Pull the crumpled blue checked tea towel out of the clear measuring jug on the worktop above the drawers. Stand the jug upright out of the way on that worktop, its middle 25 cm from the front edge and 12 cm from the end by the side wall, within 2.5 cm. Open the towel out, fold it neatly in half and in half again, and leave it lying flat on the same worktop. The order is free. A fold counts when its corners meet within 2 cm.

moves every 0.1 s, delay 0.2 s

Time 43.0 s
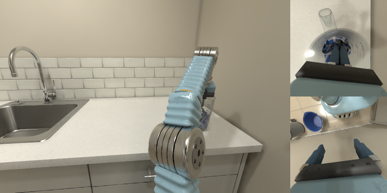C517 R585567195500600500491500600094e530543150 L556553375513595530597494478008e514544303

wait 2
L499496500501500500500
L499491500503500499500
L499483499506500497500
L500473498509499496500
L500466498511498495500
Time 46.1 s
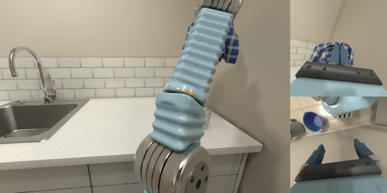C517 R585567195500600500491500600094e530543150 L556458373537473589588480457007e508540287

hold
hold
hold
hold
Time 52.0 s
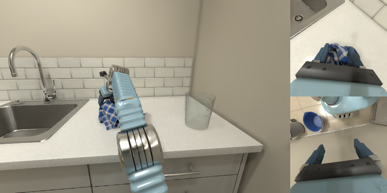C517 R585567195500600500491500600094e530543150 L444556408455572553576500564060e493549309

L504493495501501499490
L508487490501502498500e502496492
L514477481502503496500e499495486
L519470475502504494500e497494481
L524464470503504493500e498493479
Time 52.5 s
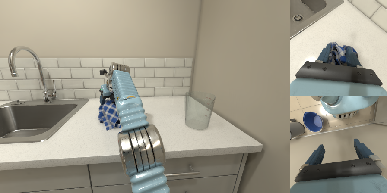C517 R585567195500600500491500600094e530543149 L447552404459572555578497563050e494548306

L529464470503505493490
L535470473502507494500
L542476477501509496500
L549482482501510498500
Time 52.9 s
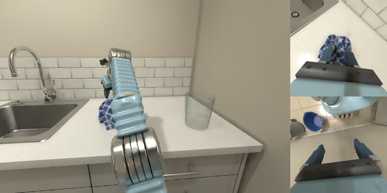C517 R585567195500600500491500600094e530543150 L458539393469573561582488557040e493545298

L554487485501511499500
L557489486500512499500
L557489486500513499500
L556489487500513500500
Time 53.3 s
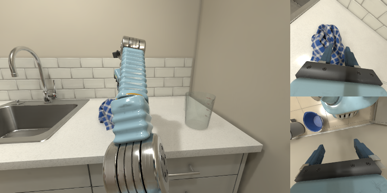C517 R585567196500600500491500600094e530543150 L479533387479573565589486544040e494543289

L556489487500514500500
L556489487500514499500
L557490487500515499500
L556490488500516500500
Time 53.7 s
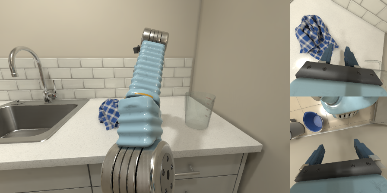C517 R585567195500600500491500600094e530543150 L502529382491572568595487527040e495542286

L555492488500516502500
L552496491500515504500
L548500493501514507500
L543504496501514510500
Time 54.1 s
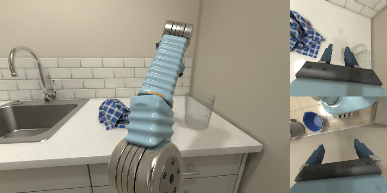C517 R585567196500600500491500600094e530543150 L524526377503572569599490507040e498542288

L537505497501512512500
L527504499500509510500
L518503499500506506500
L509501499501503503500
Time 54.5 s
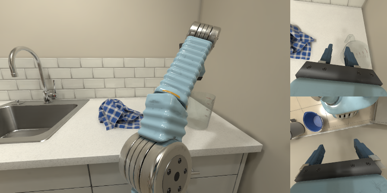C517 R585567195500600500491500600094e530543150 L539528376503572569599505491040e502542290

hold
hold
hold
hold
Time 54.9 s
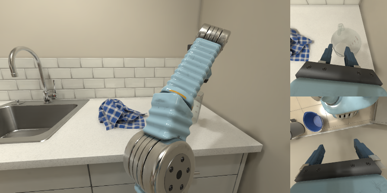C517 R585567195500600500491500600094e530543150 L541529376503571570599508488040e502542291

L496498505500499499500
L493498512500498499500
L489500521500496500500
L487503526500495500500
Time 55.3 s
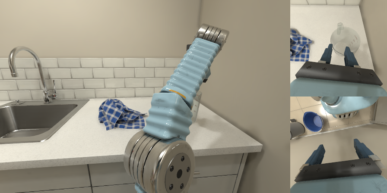C517 R585567196500600500491500600094e530543150 L540529379503572570599507489040e503542292

L488510525500496500500
L491515519500497500460
L495517511
L497516506e496498490
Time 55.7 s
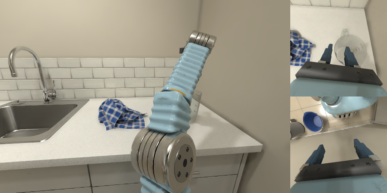C517 R585567195500600500491500600094e530543150 L536533388499572569600507495036e505542295

L498511502e497499491
L499505500
hold
L501505501
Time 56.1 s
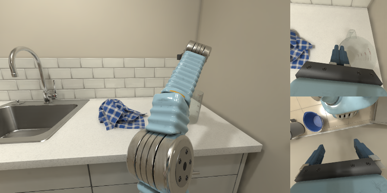C517 R585567196500600500491500600094e530543150 L535537390498571570600507495005e504542293

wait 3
L501502501
L503499503
L510496507499502501500
L517493511500503501500
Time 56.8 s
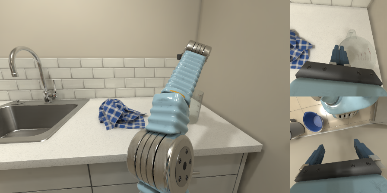C517 R585567195500600500491500600094e530543150 L536537390498572570600507495005e505542294

L526493516501504500500
L533495520501505499500
L533499519500506499500
L526502516500505500500
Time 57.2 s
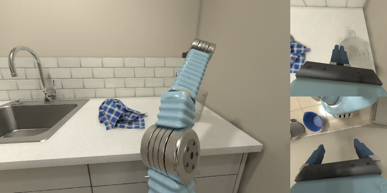C517 R585567195500600500491500600094e530543150 L546535396502572569599507490004e513544304

L516505510
L508506505501501500532
L502505501
hold
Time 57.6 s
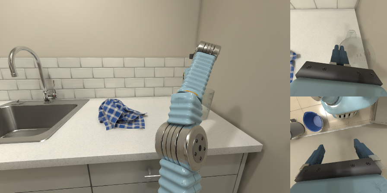C517 R585567195500600500491500600094e530543150 L554537401505572569599507485010e518546309

hold
L498497498
L498493497
L499487494
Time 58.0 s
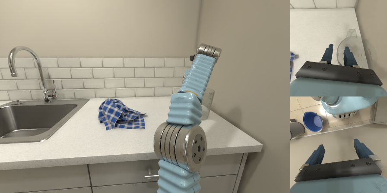C517 R585567195500600500491500600094e530543150 L554538401505572569599507485036e517546308

L499480491
L499476490
L498478491
L498485494
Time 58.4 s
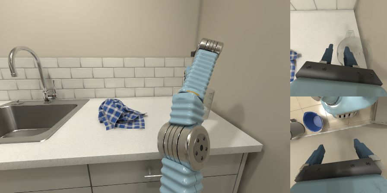C517 R585567195500600500491500600094e530543150 L554531398505572570599507485036e522548312

L498493496e514505506
L499497498e503501501
hold
hold
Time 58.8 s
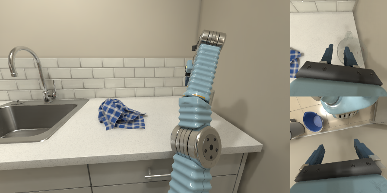C517 R585567195500600500491500600094e530543150 L553528397505572569599507485036e529551315

hold
L492497496500499498500
L484496491500498495500
L472494483499496490500
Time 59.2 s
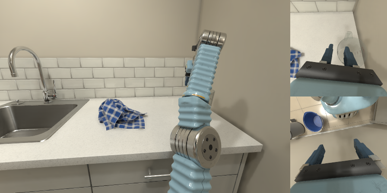C517 R585567195500600500491500600094e529543149 L553528397505572569599506486036e527550314

L463494477498493487504
L455496474497491488500
L451499473496490490500
L448502472494488494500
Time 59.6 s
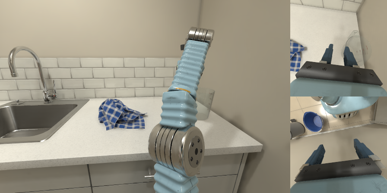C517 R585567195500600500491500600094e530543150 L539527389510572569600492495040e510543301

L446505472493487498500
L446507472492486500500
L446508472491485500500
L445507472491484500500
